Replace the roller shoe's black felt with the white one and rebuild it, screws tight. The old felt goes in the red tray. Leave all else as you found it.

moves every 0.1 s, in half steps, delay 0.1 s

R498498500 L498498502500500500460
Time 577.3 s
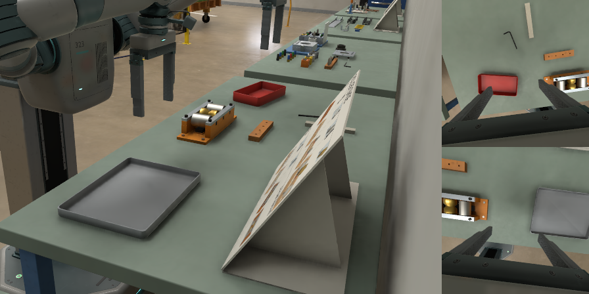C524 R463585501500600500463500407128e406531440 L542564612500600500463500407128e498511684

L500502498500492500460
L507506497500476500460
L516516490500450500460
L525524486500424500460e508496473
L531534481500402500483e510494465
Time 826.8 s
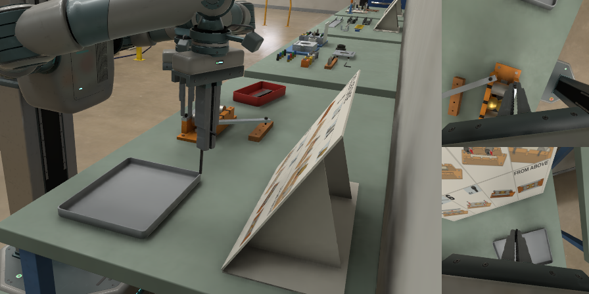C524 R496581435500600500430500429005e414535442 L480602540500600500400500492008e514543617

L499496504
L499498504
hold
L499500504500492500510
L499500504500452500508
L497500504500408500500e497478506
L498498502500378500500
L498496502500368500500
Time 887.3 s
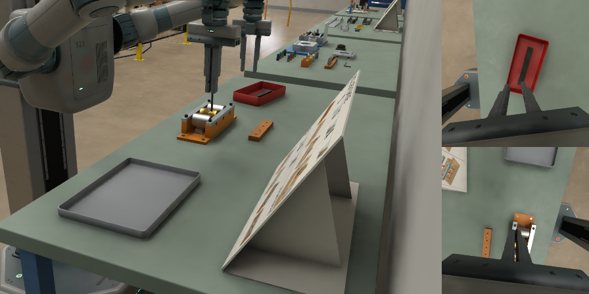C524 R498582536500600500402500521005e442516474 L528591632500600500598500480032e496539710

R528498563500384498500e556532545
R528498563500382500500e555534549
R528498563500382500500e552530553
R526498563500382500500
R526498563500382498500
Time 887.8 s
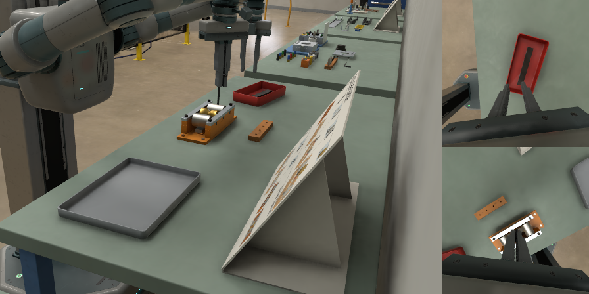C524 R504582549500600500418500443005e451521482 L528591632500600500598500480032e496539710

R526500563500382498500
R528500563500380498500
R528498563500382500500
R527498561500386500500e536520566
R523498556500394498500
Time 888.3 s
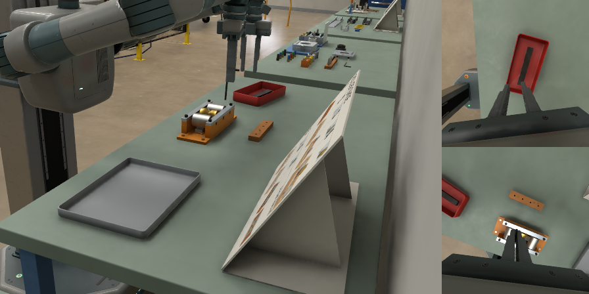C524 R511582565499600500506500400005e463529499 L528591632500600500598500480032e496539710

R517498543500416498500
R511498530500440498500
R506498515500468498500
R501498506
hold
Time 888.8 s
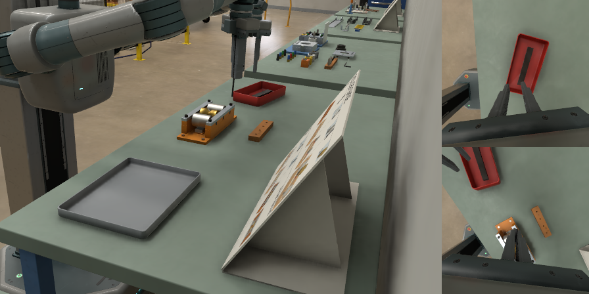C524 R515582574500600500555500417005e466531505 L528591632500600500598500480032e496539710

hold
hold
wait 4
R494504499500486500500
R492512499500472500500
R490518498500462500500
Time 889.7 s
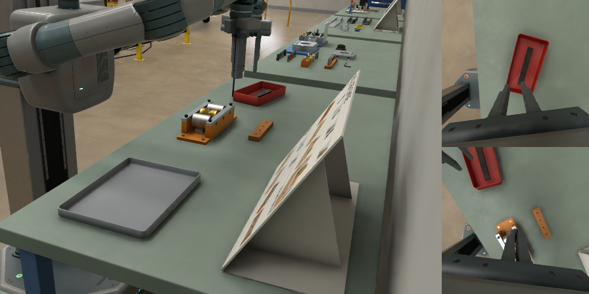C524 R515582574500600500557500418005e466531505 L528591632500600500598500480032e496539710

R490518498500460500500
R492514499500470500500
R494510499
R496508497
R496510497
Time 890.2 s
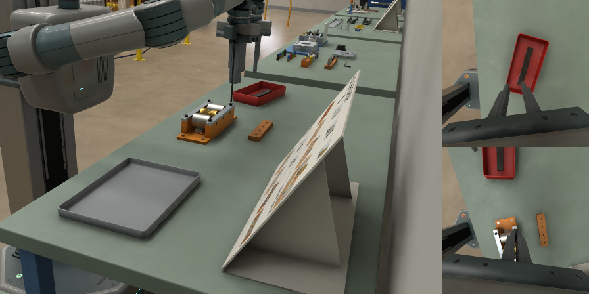C524 R513586574500600500576500435005e467535504 L528591632500600500598500480032e496539710

R496510497
R498508500
hold
hold
hold
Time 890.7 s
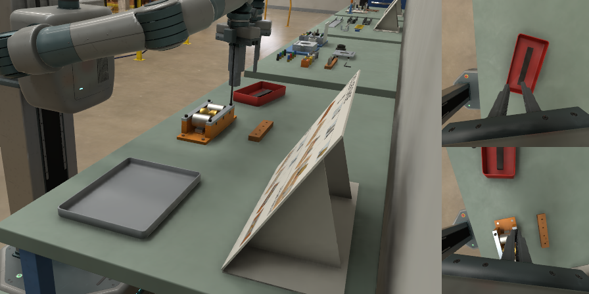C524 R513588574500600500576500435005e467536504 L528591632500600500598500480032e496539710

R499500496500544500500
R501500492500590500500
R502500488500622500500
R500500486500628500500e492478497
R498500486500628500500e491476494
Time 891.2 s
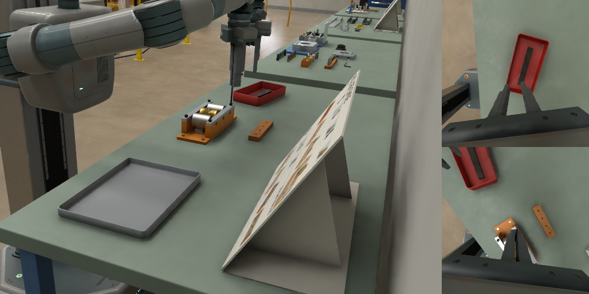C524 R514588573500600500541500409005e466534503 L528591632500600500598500480032e496539710

R496500485500628500500e490474496
R494500487500628500500e490476496
R492500489500628500500e490476496
R489500490500630500500e488474496
R487500490500630500500e488472498
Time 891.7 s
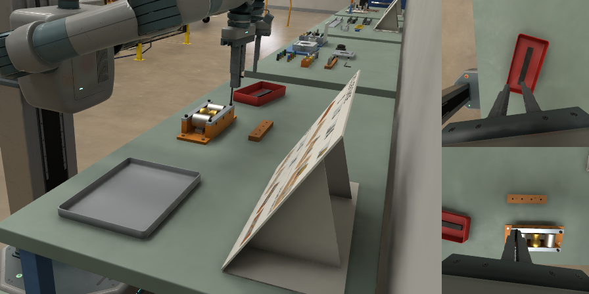C524 R514588570500600500436500423005e463526501 L528590632500600500598500480032e496538710

R487500492500630502500e488472500
R485500496500628502500e488470502
R484500497500628500500
R484500499498628500500
R485500504500628500500
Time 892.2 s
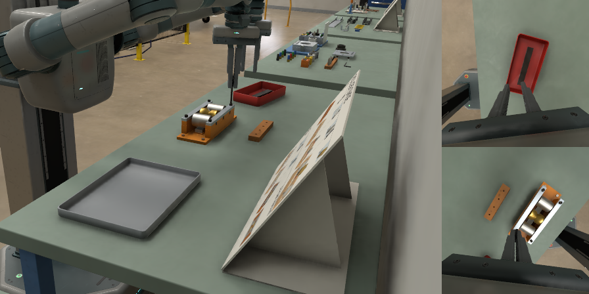C524 R511588569500600500401500513005e459519500 L528591632500600500598500480032e496539710

R487500504500626502500
R489500504500608500500e489466518
R491500505500588500500e491470519
R493500505500574500500
R495500505500568500500
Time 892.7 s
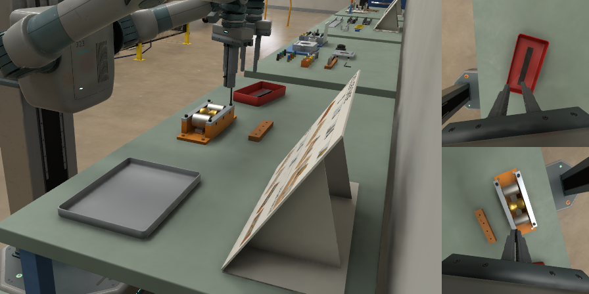C524 R509588570500600500440500580005e457512503 L528591633500600500598500480032e496538710

R495500503500554500500
R496500501500540500500
R498498498500498500500
hold
hold
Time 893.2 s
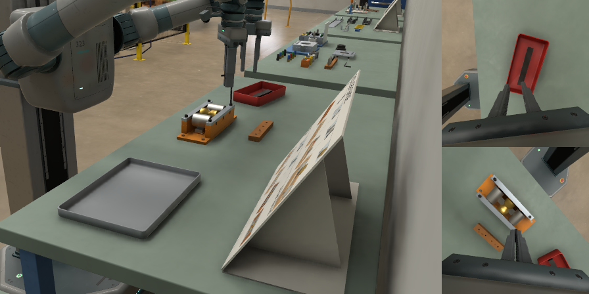C524 R509588571500600500468500595005e456510505 L528591633500600500598500480032e496538710

hold
hold
R496496499
R496494499
R496488499
R494480499500498500500
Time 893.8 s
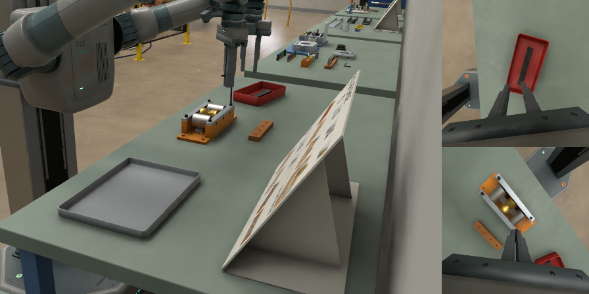C524 R509588571500600500465500594005e456510504 L528591632500600500598500480032e496538710

R483470503500492500500
R468468507500486500500
R441474517500472500500
R420482522500462500500
R418490521500462500500
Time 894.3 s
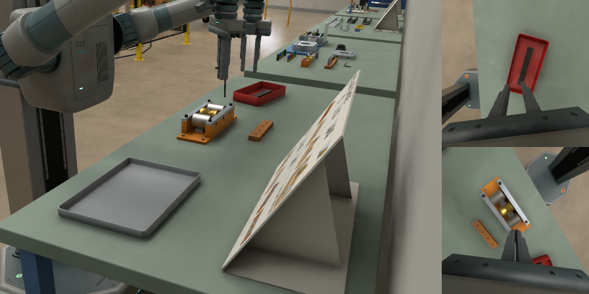C524 R502583573500600499454501589005e454507504 L528591633500600500598500480032e496538710

R432494518500470500500
R460498510502482502500
R481500503
hold
hold
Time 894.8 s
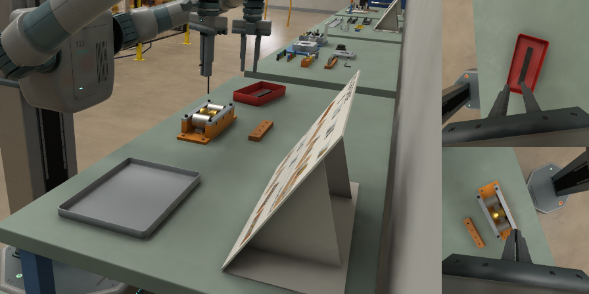C524 R492582575500600500439500579005e451505501 L528591633500600500598500480032e496538710

hold
hold
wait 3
R500506502
R501514504500498498500e507504509
R503520505
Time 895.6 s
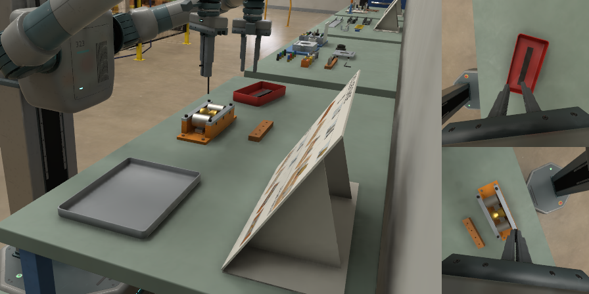C524 R492583576500600500439500579005e452505501 L528591632500600500598500480032e496538710

R504520503
R500518500
R498516500
R498512500
R498508500
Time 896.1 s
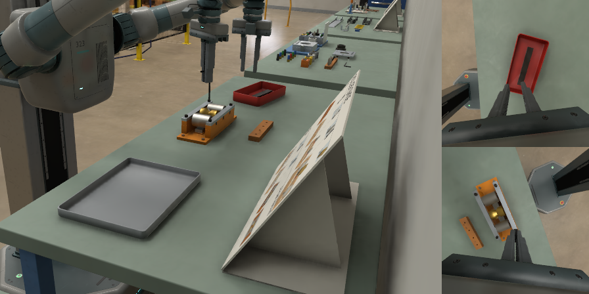C524 R493588576500600500438500579005e453507502 L528591632500600500598500480032e496538710

R498504500
hold
hold
R495500503500540500500
R495500505500578500500
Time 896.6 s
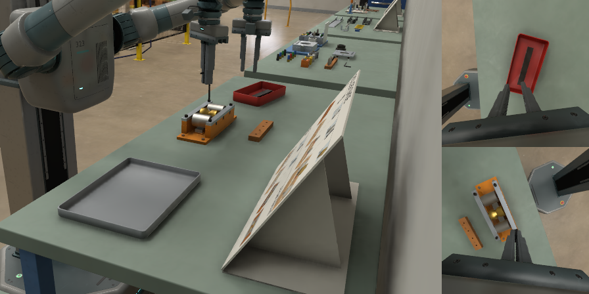C524 R493588576500600500439500579005e453507502 L528591632500600500598500480032e496538710

R494500509500604498500
R496500510500606498500e480456535
R497500508500596498500
R499500506500582500500
R499500506500572500500
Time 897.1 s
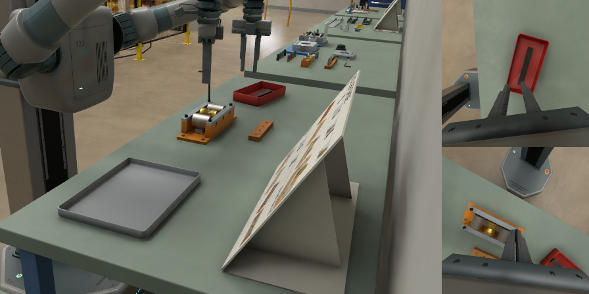C524 R492588579500600500516500599005e449497509 L528591633500600500598500480032e496538710

R499500506500568500500
R501500504500566498500
R501500504500566498500
R501500504500568498500
R501500504500568498500
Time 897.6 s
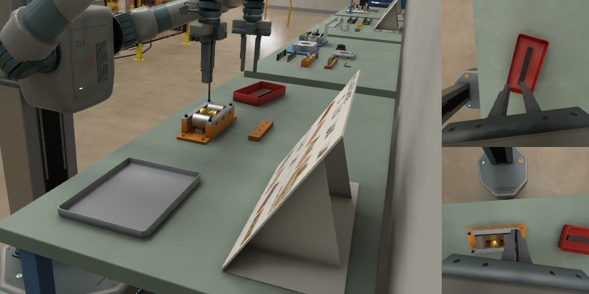C524 R493588580500600500564500577005e445492514 L528591632500600500598500480032e496538710

R503500505500568498500
R503500505500566500500
R502500502500552500500
R500500502500538498500
R500500500500528498500
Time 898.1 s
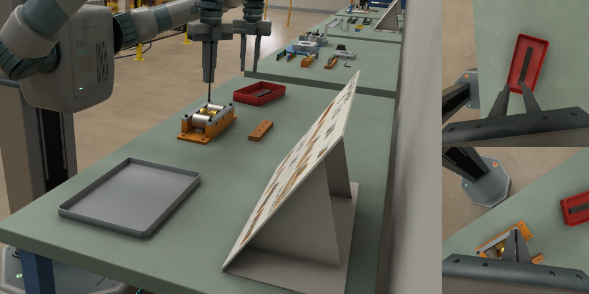C524 R494588581500600500589500545005e443488519 L528591632500600500598500480032e496538710

R500500500500526498500
R496498499500496500500
hold
hold
hold
